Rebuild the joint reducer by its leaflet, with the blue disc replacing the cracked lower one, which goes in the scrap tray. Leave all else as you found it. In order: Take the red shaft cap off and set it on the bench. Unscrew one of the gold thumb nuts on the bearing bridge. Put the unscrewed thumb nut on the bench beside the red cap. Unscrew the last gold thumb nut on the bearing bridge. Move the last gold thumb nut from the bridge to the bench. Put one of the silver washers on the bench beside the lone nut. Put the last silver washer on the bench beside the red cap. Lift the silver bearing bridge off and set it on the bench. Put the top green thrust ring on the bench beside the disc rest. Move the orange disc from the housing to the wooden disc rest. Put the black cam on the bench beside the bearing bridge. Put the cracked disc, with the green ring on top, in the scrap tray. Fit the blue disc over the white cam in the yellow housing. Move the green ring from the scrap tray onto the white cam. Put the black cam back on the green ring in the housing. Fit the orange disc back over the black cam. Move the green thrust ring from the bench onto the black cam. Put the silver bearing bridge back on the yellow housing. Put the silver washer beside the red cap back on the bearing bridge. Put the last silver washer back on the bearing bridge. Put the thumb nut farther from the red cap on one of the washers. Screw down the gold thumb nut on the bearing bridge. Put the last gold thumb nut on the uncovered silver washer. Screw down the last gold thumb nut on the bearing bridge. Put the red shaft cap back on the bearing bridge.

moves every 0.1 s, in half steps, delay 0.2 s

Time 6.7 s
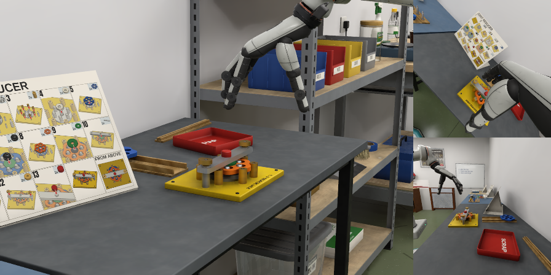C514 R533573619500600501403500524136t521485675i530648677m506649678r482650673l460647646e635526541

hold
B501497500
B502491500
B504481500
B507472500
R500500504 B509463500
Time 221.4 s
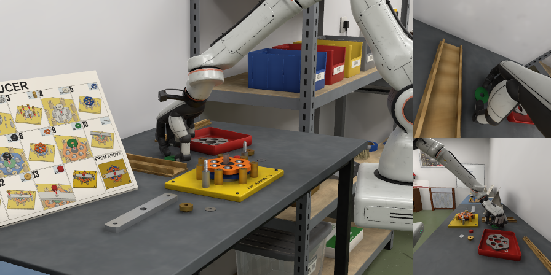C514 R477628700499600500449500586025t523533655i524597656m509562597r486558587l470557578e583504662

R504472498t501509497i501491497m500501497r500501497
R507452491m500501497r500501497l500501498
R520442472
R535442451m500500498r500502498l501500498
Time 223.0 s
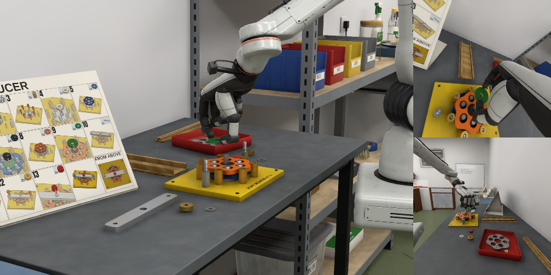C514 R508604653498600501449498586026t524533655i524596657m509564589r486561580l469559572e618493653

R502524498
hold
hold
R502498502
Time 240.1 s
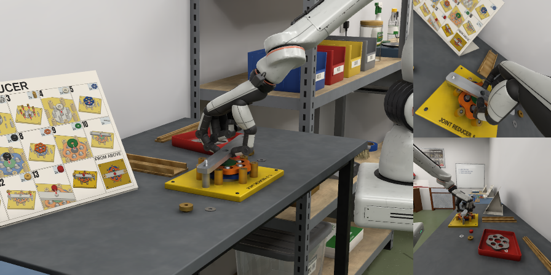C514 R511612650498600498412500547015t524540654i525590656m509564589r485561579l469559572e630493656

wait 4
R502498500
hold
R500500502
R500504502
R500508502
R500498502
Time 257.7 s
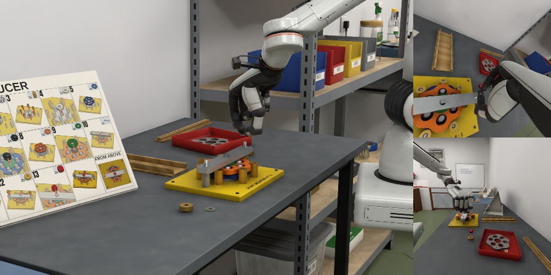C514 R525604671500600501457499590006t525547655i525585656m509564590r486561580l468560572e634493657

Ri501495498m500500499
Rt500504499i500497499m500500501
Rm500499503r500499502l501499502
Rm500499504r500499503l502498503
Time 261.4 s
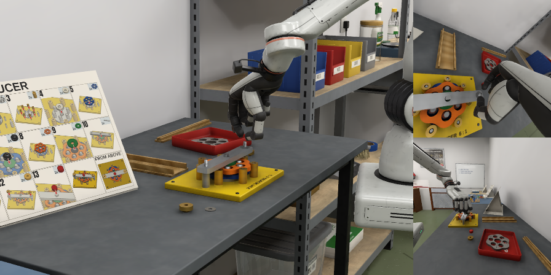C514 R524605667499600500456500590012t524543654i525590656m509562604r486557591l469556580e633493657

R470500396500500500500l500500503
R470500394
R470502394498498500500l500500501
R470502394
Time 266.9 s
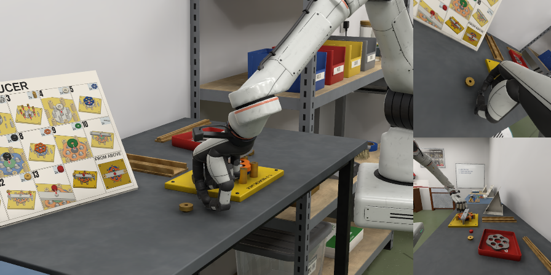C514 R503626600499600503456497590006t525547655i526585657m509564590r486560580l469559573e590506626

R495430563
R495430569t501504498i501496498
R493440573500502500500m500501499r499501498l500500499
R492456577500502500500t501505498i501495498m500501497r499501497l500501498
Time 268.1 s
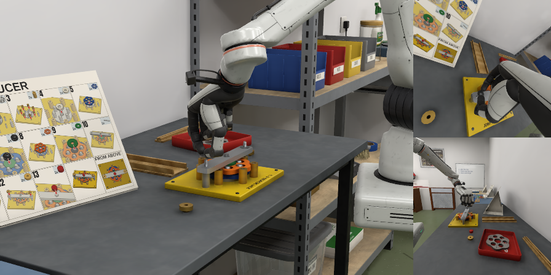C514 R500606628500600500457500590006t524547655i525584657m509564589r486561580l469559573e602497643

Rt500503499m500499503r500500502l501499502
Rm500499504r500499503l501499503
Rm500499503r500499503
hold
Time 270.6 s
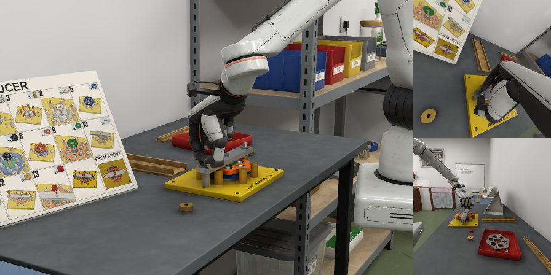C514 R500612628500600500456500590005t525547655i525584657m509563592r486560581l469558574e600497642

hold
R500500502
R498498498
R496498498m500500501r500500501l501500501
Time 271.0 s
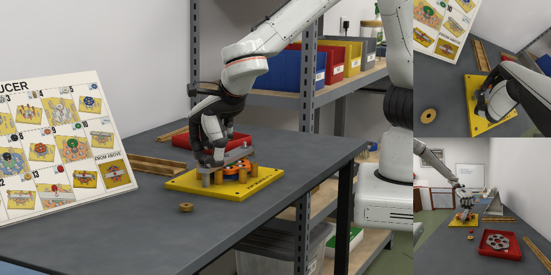C514 R500612628500600500457500590005t524547655i525584657m509563594r486559583l469558575e600497642

R502498502
R500498500t502505498i501496498m500500499
Rt502506498i501495497m500500498r500500498l500500499
Rm500501497r500501497l500501498
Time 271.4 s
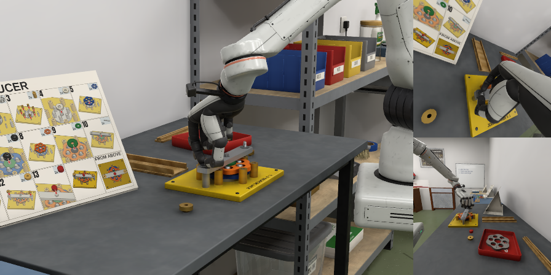C514 R500612628500600500457500590005t524547654i525584657m509563594r486559584l470558576e600497642

hold
Ri501494497m500501498r499501498l500501498
hold
R498498500
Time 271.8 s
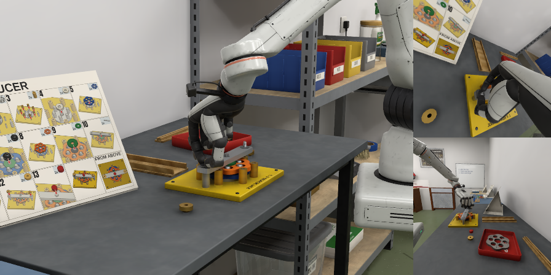C514 R500612628500600500457500590005t524548654i525584657m509564591r486560581l469559574e599497642

Rm500500499r500501498l500500499
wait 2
Rt501504498i501496498
R498496500t500501500i500499500
Rt500499500i500501500r500500501
Rt500498500i500502500
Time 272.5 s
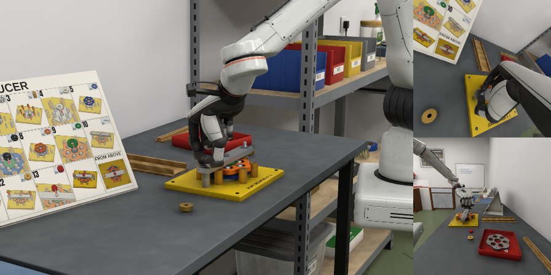C514 R500612628500600500457500590005t524548654i525584657m509564590r486561579l468559572e599498642

Rt501497500i500503500
Rt500498500i499503500m500499504r500499502l500499502
Rt500499500m500498509r500497505l502496504
Ri500501500m500498510r500495506l501498507
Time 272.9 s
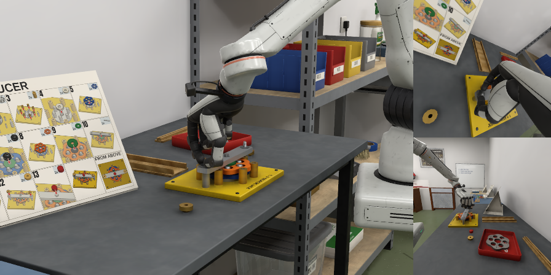C514 R499612627500600500457500590008t524546655i525586657m509564590r486561580l468559572e599498642

Rm499500508r500498508l501499504
Rm499500503r500500506l501500503
Rm500500503r500501505l501500502
Rm500500503r500500503l501500502
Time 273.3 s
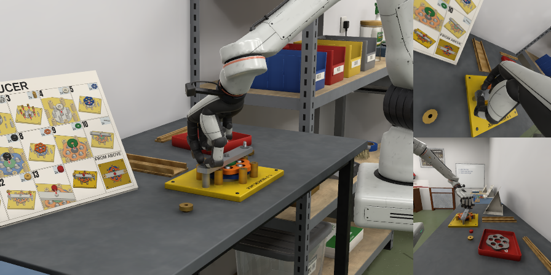C514 R499612627500600500457500590009t524544655i525588657m509562601r486556587l469556579e599498642

Rm500500503r500500503l500500502
Rt501499500i500501499m500500502l500500503
R500484502t500494500i499506499
R500468500t500493500i499507500l501500502
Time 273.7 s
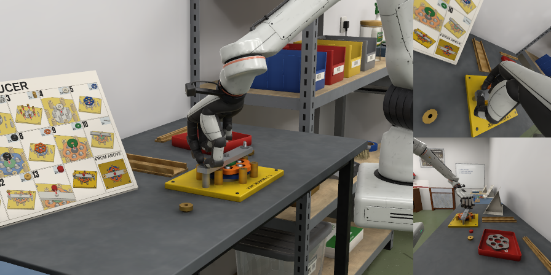C514 R499612627500600500457500590009t524544655i525589657m509562604r486557593l470556581e599498642

R497466486500496500500
R492480467500490500500
R486500447500486498500
R479516429500482498500
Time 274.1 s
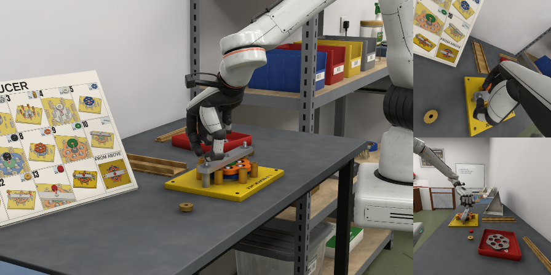C514 R499606626500600500456500590019t524538654i524595657m509562605r486557594l470556584e601497642

R476524422500478500500
R478526419498478502500
R481524427498480500500
R484524443498484500500
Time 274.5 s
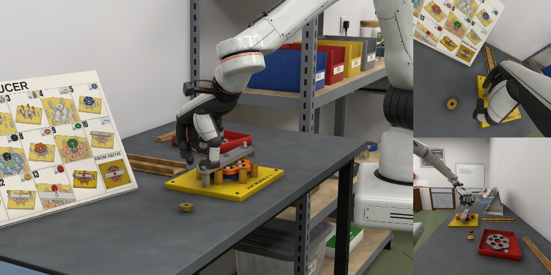C514 R494609612501600501444500583020t524538655i524596657m509562605r486557594l470556584e595500636

R492528467498490502500
R497532488
R500522498
R502508502498498500500
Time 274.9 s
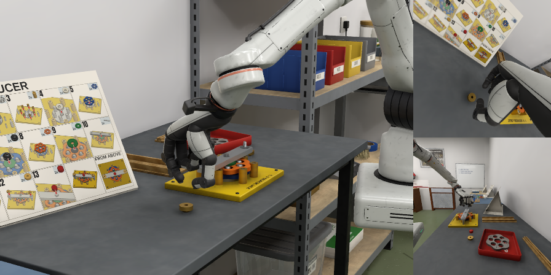C514 R491615599501600501435500576020t524537655i524596657m509562605r486557594l470556584e590504630

hold
hold
hold
hold
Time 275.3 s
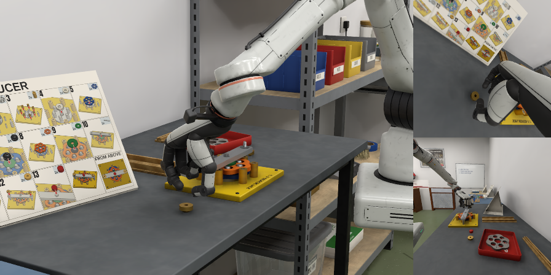C514 R491618599501600501434500575020t524537655i524596657m509562605r486557594l470556584e590504630

hold
R500512498
R498526494498502502500
R498536494
R500536496
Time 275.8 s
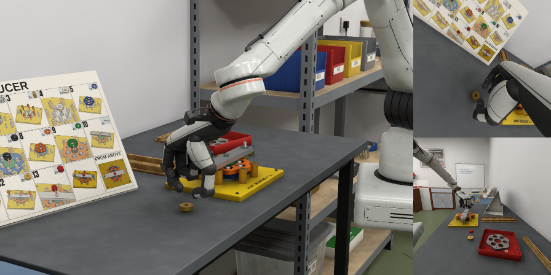C514 R490620598501600500434500575020t524537655i524596657m509562605r486557594l470556584e589504629

R500528500
R502518502
R502508502
hold
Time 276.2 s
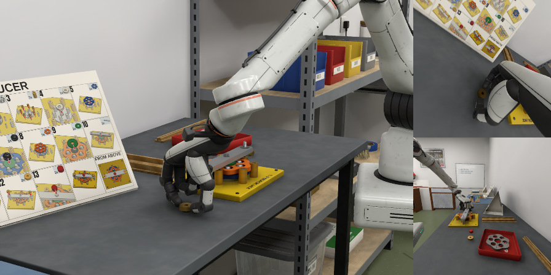C514 R490628597500600500435500576020t524537655i524596657m509562605r486557594l470556584e586507627

hold
Rt500509500i500496500
hold
Rt500506500i500496501
Rt500496500i500500501
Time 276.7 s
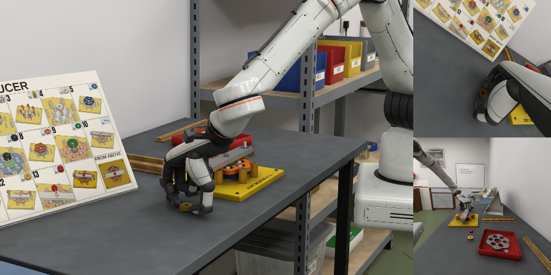C514 R490628597500600500435500576017t524540655i524595656m509562605r486557594l470556584e586507626

Rt500497499i500498500m500500499r500500499
Rt501502498i501496498m500500496r500500496l500500497
Rt501507497i501492497m500500495l501500496
Rm500500495r500500496l501501496
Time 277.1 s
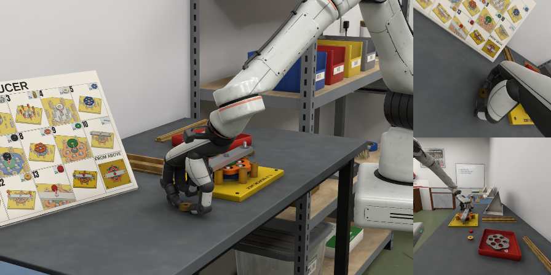C514 R490628597500600500435500576014t524542654i524592656m509562605r486557594l470556584e586507626

Rm500500495r500500496l501501496
Ri501495499m500500496r500500496
Rt500506499m500500496r500501496l500501497
Ri501494499m500500496r500501496l500501497
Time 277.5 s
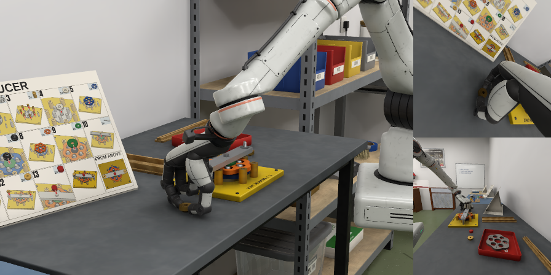C514 R490628597500600500435500576010t525544653i525590655m509562598r486557588l470557579e586507626

Rm500500496r500501496l500501497
R502488502t501507498m500501496r499501496l500501497
R502468502
R505448514i501493497m500502498r499502498l500501498
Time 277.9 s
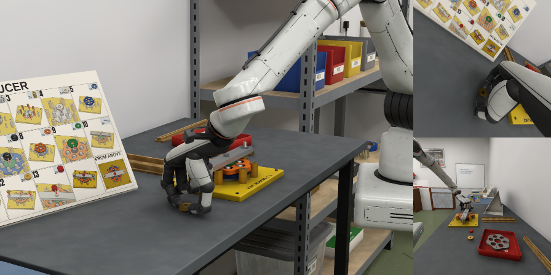C514 R490628597500600500435500576010t524544654i525589656m509562593r486558583l470558575e586507626

R510436531
R518438555
R526448574r500502499
R530458584
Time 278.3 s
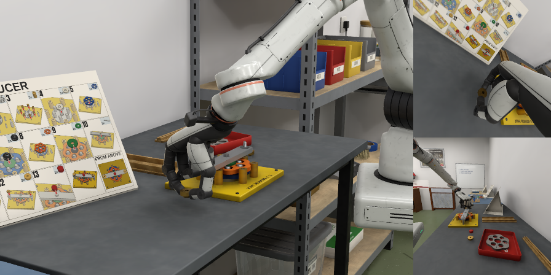C514 R491619600500600500435500576011t525544654i525590656m509564589r486560580l469559572e590503631

R531460588
R528462582
R523470566
R515484545
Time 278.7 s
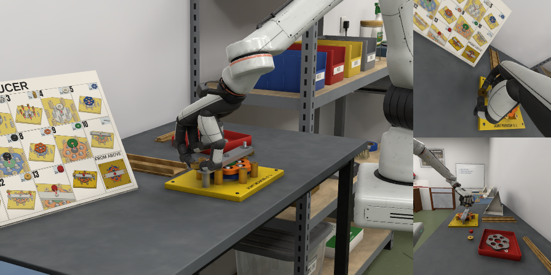C514 R496609617499600499435500576011t525544654i525590656m509564589r486561579l469560572e602497642

R508502523
R503510510
hold
hold
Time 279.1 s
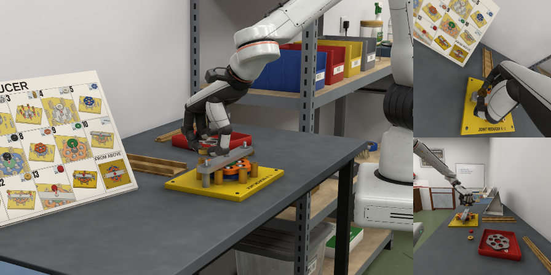C514 R500606627500600499435501576011t525544654i525590656m509564589r486561579l469560572e609494647

hold
Rt501509497i502490496
Rt501510496i502489495
Rt501511496i502488495
R502498502
hold
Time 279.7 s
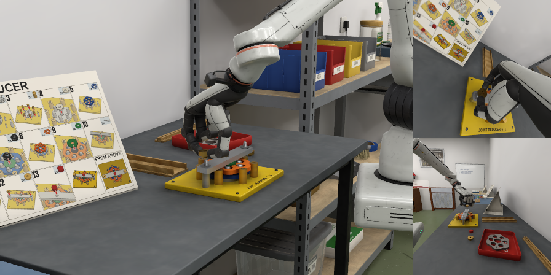C514 R500606628500600500435500576011t525545654i525589656m509564589r486561579l469560572e608495647

hold
R502500502
R502504504
R502506504
R502506504
R502508502
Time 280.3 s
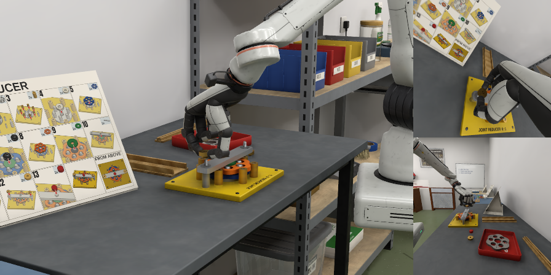C514 R500607628500600500435500576011t525544654i525589656m509564589r486561579l469560572e608495647

R502508502
R502508502
R500508502
R500506502
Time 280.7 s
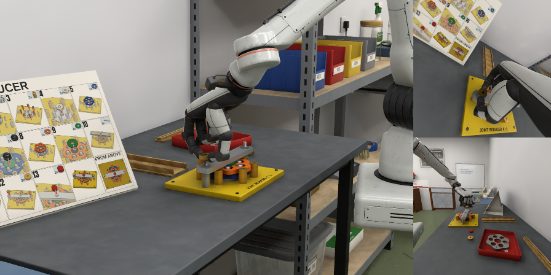C514 R500609628500600500435500576011t525544654i525589656m509564589r486561579l469560572e607495647

hold
hold
hold
hold
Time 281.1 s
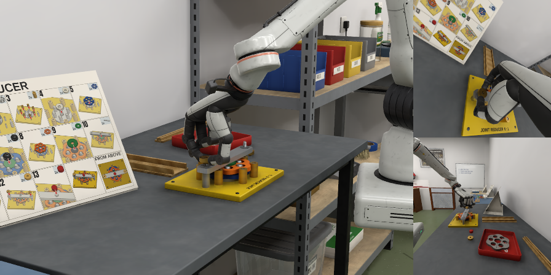C514 R500610628500600500435500576011t525544654i525588656m509564589r486561579l469560572e607495646

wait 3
R500496502i502491496
R500494502t500505498i501496498
R500490502t500499500i500499500
R500482502t500499500i500501500
R500474496t500499500i500501500
R499474490t500498499i500502499
R499484480t500494500i499506500m500499505r500499502l500499502
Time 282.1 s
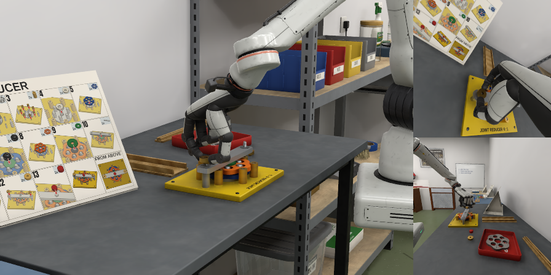C514 R500609628500600500435500576014t524542655i525589656m509564589r486561579l469560572e607495647

R498490474t498489502i498511502m500498510r500497509l501497508
R498494474t496486512i497515512m500498511r500498506l500498505
R500496478t497487518i498517521m500500508r500496506l501497505
R517498481t502488517i499512516m500500506r500498505l501498504
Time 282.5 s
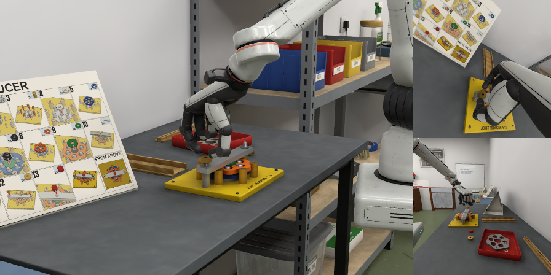C514 R499605624500600500435500576022t524536655i524596657m509562595r486559583l469558575e607495646

R537500487t501493509i500505507r500498504
R548500504r500500503l501500503
R551498518t501500501r500501502
R555500514t501499500i498490500r500501502l500501502
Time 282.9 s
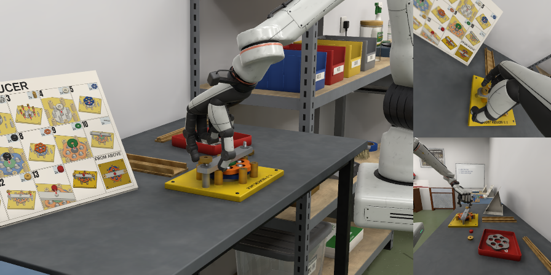C514 R502605619500600500435500576049t523519676i522617678m509562605r486556591l470555582e608495645

R552500496t499499500i499486500
R535498479i501486500
R514498473i500495500
R491500483i500502500
